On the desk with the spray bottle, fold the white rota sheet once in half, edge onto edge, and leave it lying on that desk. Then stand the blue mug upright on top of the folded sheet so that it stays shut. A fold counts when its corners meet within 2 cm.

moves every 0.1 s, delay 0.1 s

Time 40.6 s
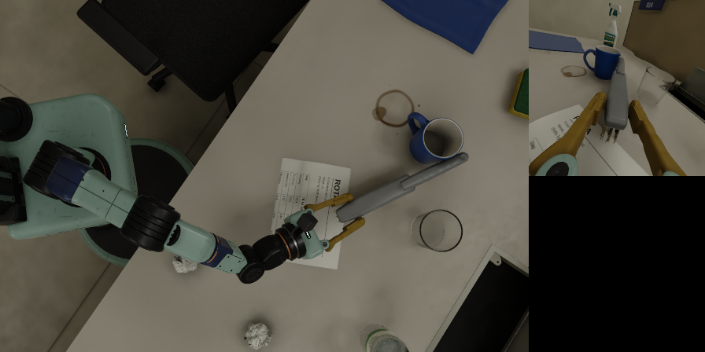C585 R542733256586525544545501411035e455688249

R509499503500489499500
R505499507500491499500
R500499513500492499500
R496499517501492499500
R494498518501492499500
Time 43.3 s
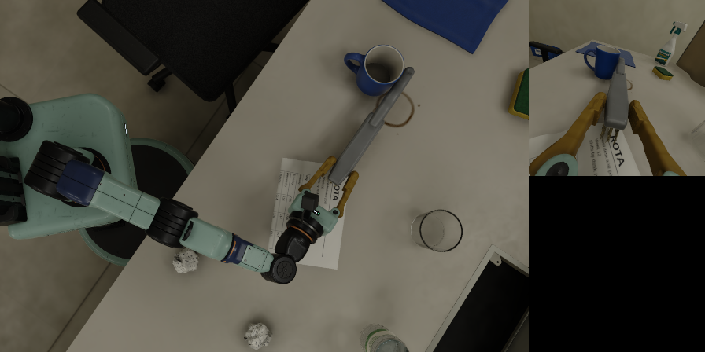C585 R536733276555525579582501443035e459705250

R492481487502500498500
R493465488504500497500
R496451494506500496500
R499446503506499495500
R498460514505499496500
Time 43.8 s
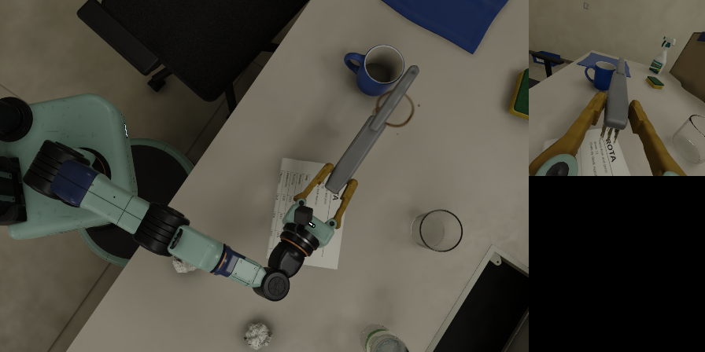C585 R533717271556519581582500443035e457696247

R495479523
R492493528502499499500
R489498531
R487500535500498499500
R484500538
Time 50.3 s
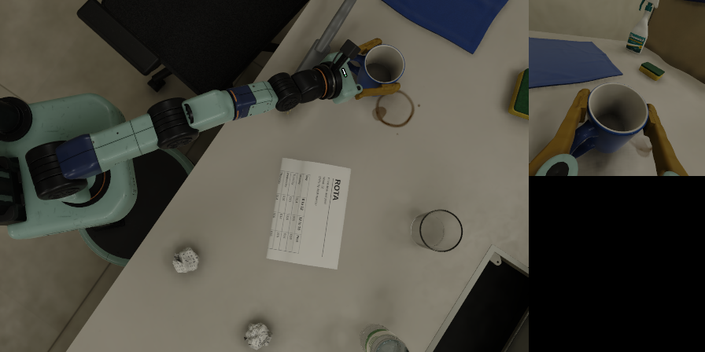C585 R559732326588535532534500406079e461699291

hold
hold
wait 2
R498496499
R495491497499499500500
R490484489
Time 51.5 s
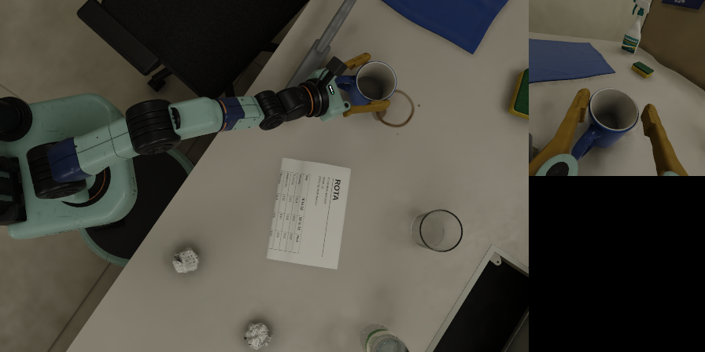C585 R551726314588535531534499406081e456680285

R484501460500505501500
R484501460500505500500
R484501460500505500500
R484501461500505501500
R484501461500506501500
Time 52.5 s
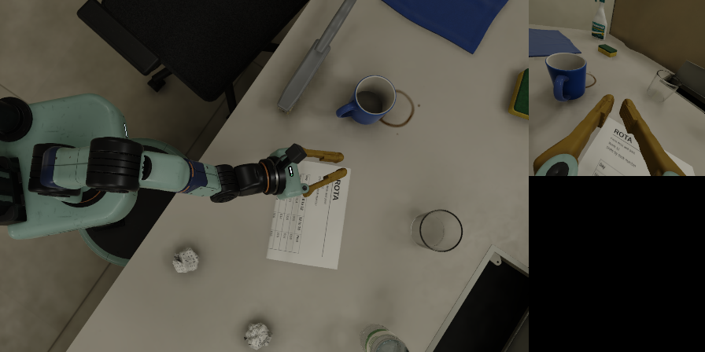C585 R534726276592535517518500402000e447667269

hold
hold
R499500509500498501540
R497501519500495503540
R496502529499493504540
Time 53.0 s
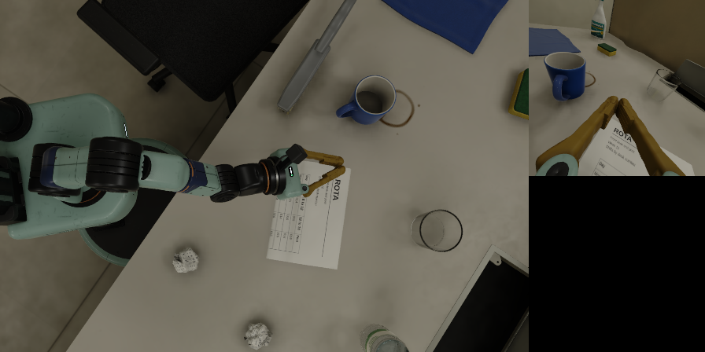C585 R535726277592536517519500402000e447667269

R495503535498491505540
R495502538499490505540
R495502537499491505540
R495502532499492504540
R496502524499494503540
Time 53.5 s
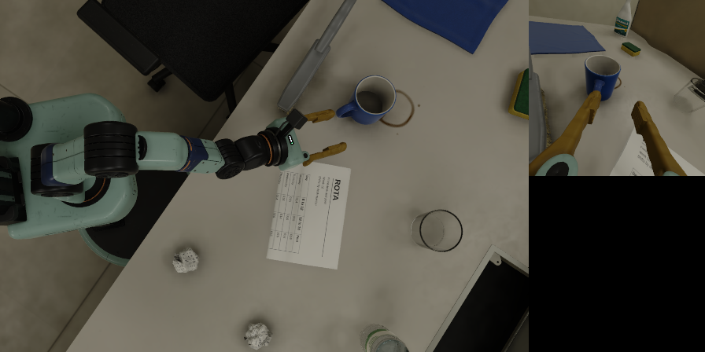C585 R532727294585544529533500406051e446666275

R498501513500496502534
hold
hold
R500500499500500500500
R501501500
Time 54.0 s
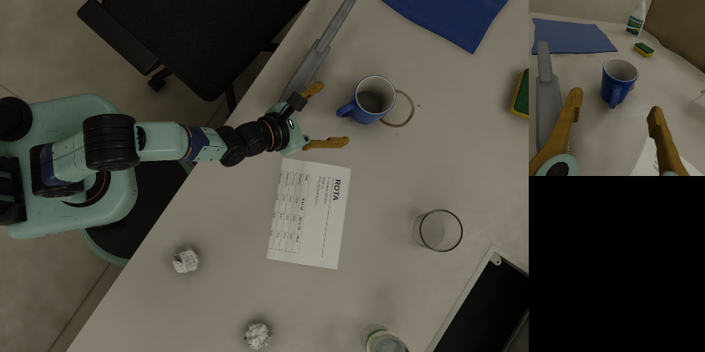C585 R531727301582547534538500408100e446666277

R507503504
R515506508
R524509511
R529511513
R531510514500499500500
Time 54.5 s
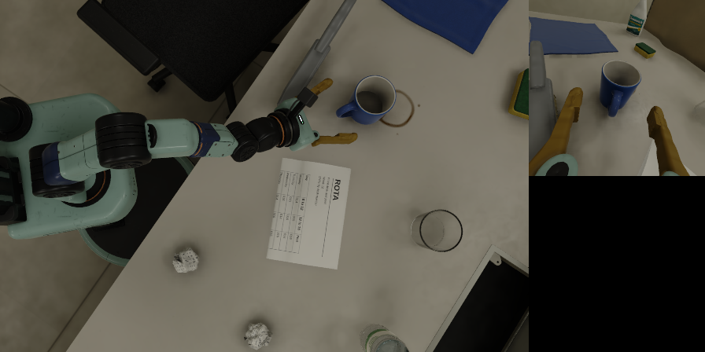C585 R537730304581547534538500408100e450670278

R530508513
R526506511
R522503509
R518501507
R514500504
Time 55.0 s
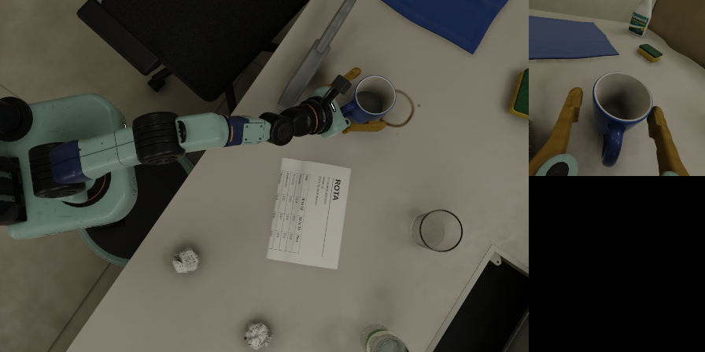C585 R552734311581548535539500408100e459685282

R508499502500501500500
hold
hold
R500500500500500499460
R500500500500500500460
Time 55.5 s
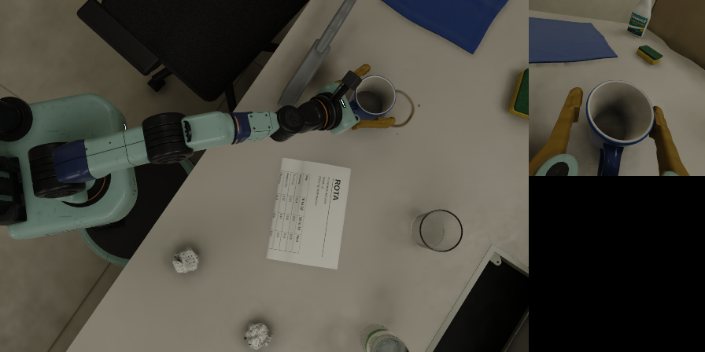C585 R555734312581547534539500408100e460689283

R500500500500500500460
hold
R500500500500500500460
R500500500500500500490
R500500500500500500490
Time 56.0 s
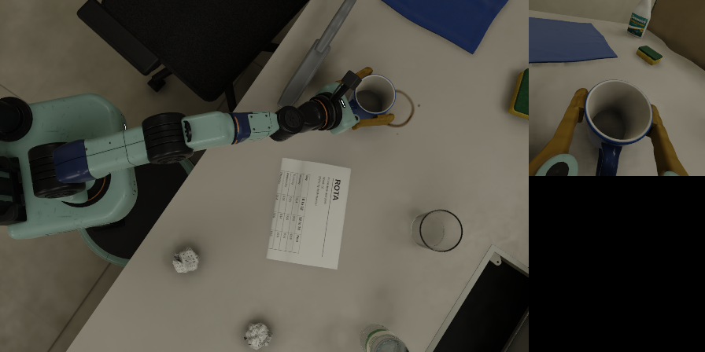C585 R555734312581547534539500408085e460689283

R500500500500500500490
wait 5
R498494499
R496487497
R490483490
R485483482501502500500
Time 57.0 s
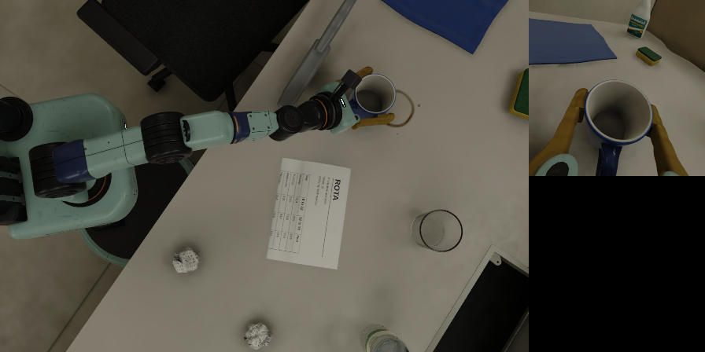C585 R555732311581547534539500408085e459687282

R483489473500504500500
R483496467500504500500
R484499465500505500500
R484500464500506500500
R483500464499506500500
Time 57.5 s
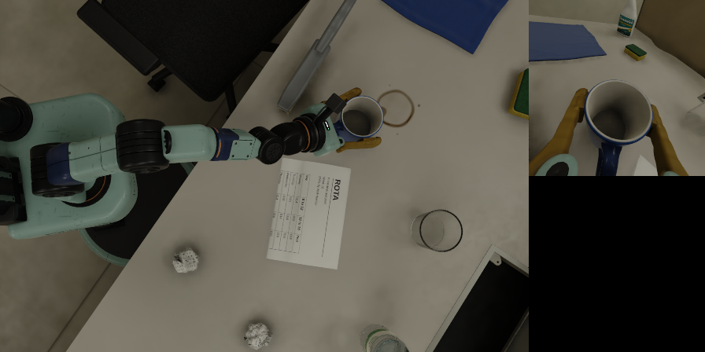C585 R547727297583547529533501406085e453674276

R483500463499506500500
R484500463500507500500
R484500464500508500500
R484500464500508501500
R484500463500508501500
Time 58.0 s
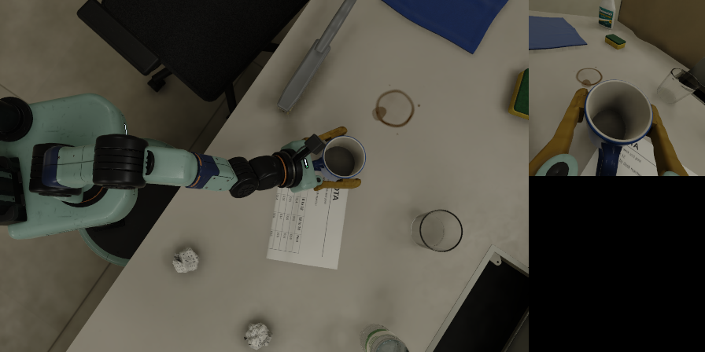C585 R538728278586546519522500402085e448668270

R484499463500508500500
R484500464499509500500
R485503466499508500500
R487506470500506500500
R491511480
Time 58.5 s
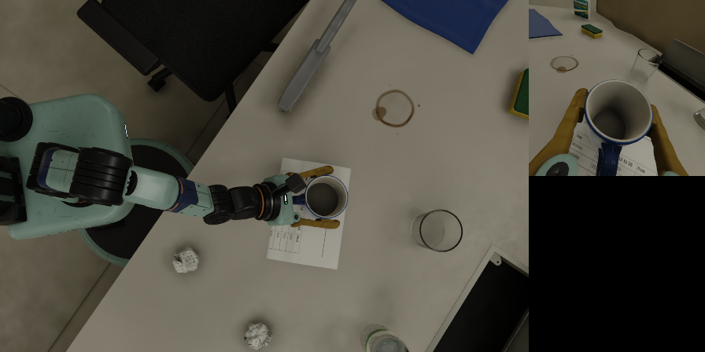C585 R529728259588547507508500400085e443664264

R496514491500500501500
R499512498
R499507500500499500500
R499503500
hold
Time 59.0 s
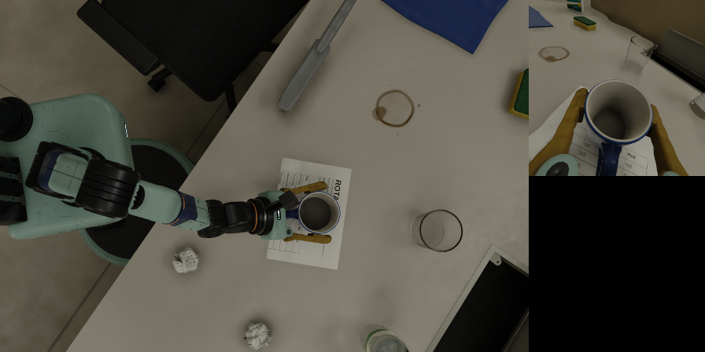C585 R527734254588547506506500400085e445666261

hold
R500500500500500500515
hold
hold
hold
hold
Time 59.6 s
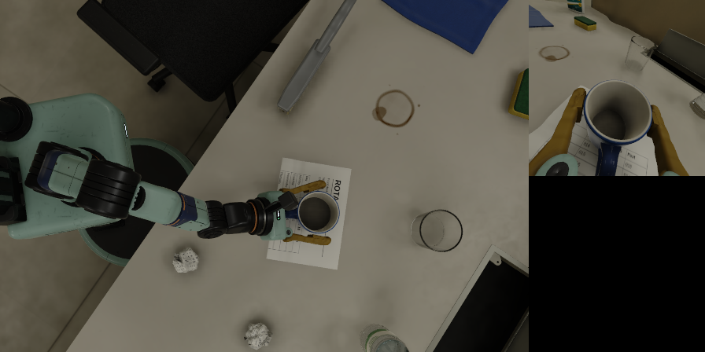C585 R527734254588547506506500400099e445667261

hold
R499499500
R497492500499500501500
R495484500
R493475500500500502500
R490469500500499503500
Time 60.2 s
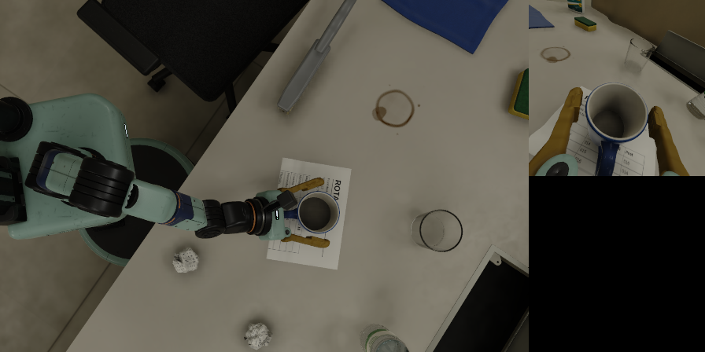C585 R526731254588548505506499400100e442664262

R484464499500499504500
R478462498500500504500
R477467498
R482476498500500502500
R491488499500500502500
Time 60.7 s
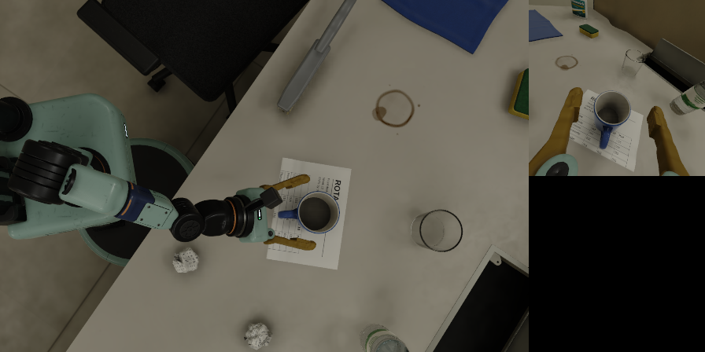C585 R517713254585552506507500400100e426655266

R497496499
R500500500
hold
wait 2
R501501500
hold
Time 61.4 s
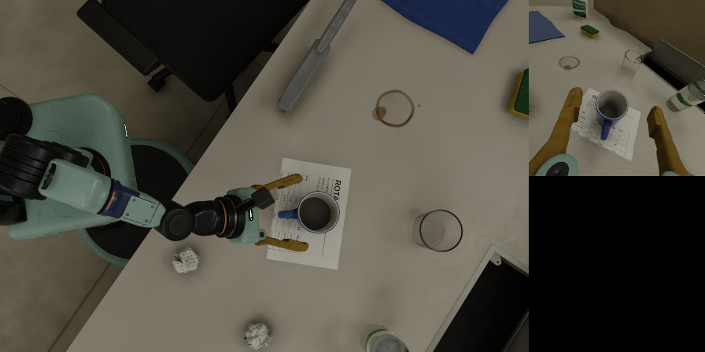C585 R514710253584554506507500400100e423654267

R501500499
hold
R500500500
hold
hold
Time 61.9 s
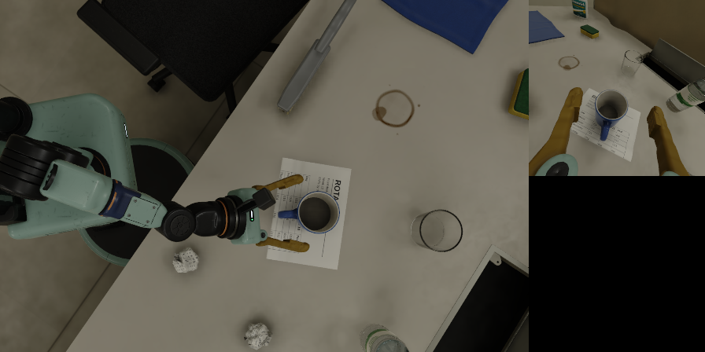C585 R515710253584554506507500400100e423654267

hold
hold
hold
hold
hold
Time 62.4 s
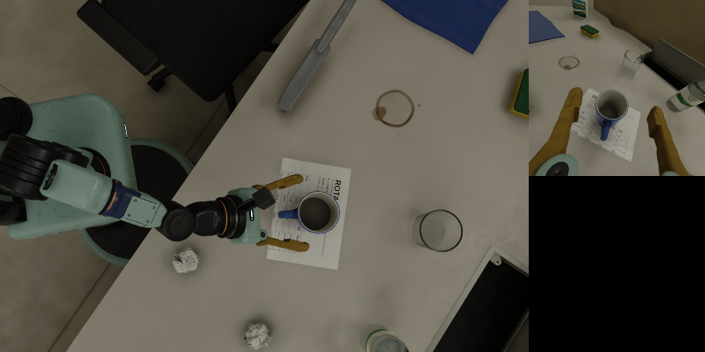C585 R515710253584554506507500400100e423654267

done
